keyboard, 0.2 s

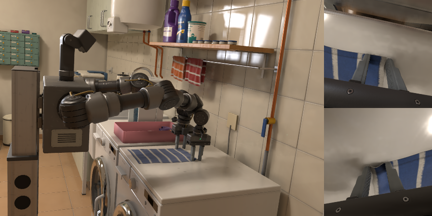R 212 512 1494, -3 100 -1, -94 -3 -35, 30. L 144 512 1669, -3 100 -1, 94 3 35, 32. Base. Camera 1375, 2 18 98, 100 -8 0

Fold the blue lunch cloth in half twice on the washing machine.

R> a2 s1 x4 L> a2 s1 x7
